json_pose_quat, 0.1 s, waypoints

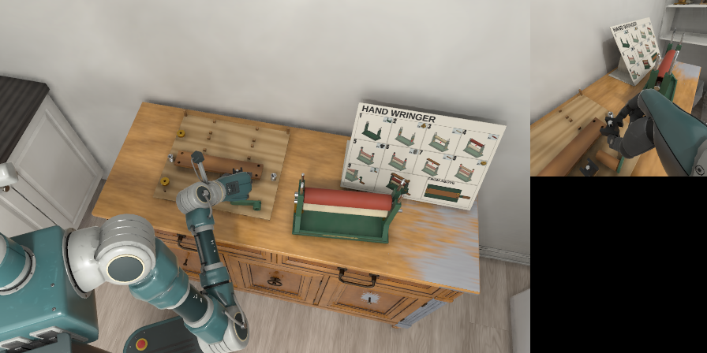R 349 -426 174, 59 -14 -79, -18 -98 4, 13, tips 15 27 124, 15 65 125, 7 45 63, -10 42 56, -22 42 51. Base. Camera -254 -348 1256, 47 -12 -88, -29 -96 -2
{"arm": {"position": [0.349, -0.426, 0.174], "rotation": [0.047, 0.944, -0.077, 0.318], "gripper": 0.013, "thumb": [0.015, 0.027, 0.124], "index": [0.015, 0.065, 0.125], "middle": [0.007, 0.045, 0.063], "ring": [-0.010, 0.042, 0.056], "little": [-0.022, 0.042, 0.051]}, "base": [0.000, 0.000, 0.000]}

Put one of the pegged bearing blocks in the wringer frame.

{"arm": {"position": [0.283, -0.530, 0.268], "rotation": [0.082, 0.925, -0.160, 0.334], "gripper": 0.000, "thumb": [0.017, 0.048, 0.118], "index": [0.018, 0.045, 0.118], "ring": [-0.011, 0.042, 0.056]}, "base": [0.000, 0.000, -0.001]}
